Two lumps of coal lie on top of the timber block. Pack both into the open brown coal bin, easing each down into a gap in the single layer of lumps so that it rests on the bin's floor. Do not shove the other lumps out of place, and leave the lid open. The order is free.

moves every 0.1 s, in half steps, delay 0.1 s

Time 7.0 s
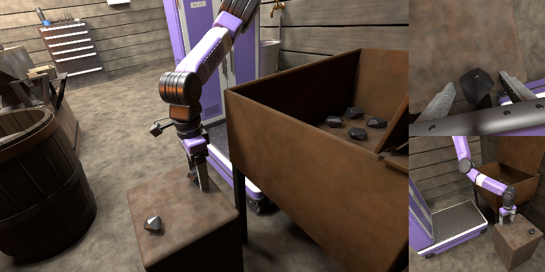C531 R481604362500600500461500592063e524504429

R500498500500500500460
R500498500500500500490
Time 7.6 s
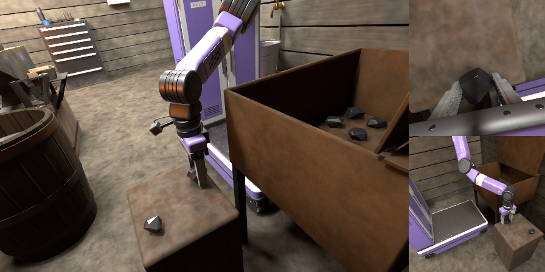C531 R481602362500600500461500592058e524504429

R500430500
R501432501e489496523
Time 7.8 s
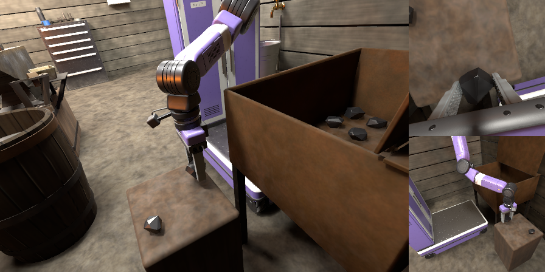C531 R481594362500600499461500592058e524504433

R501448501
R500468500
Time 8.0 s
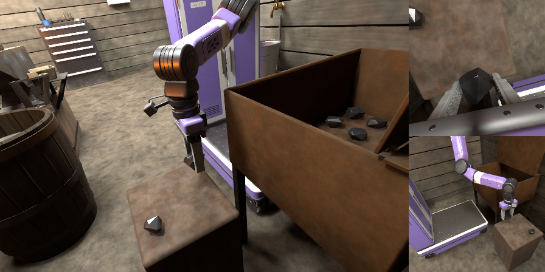C531 R481588362500600500461500592058e523504435

hold
hold
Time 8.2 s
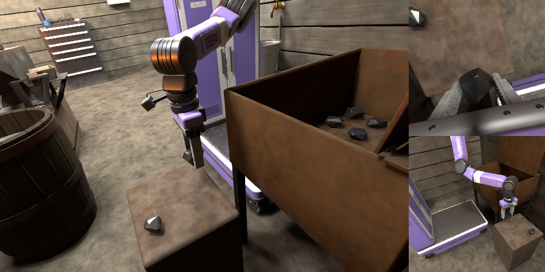C531 R481586362500600500461500592058e522503435

hold
R501494501
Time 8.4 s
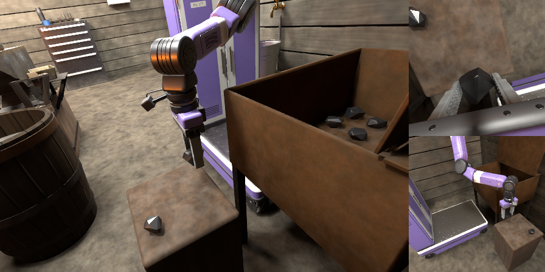C531 R481587362500600500461500592058e522503435

R501476501
R503454500500498500500
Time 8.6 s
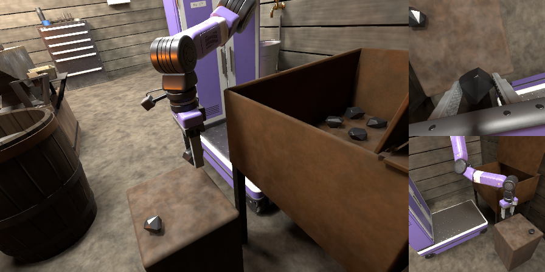C531 R481585362500600500461500592058e522503436

R508426500500492500500
R515406502500486500500
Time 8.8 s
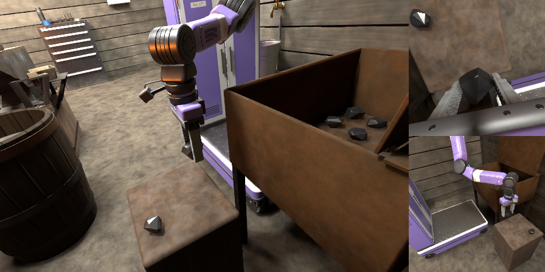C531 R482577362500600500458500591058e522503438

R521396503501480499500
R527394503501474499500e472480517
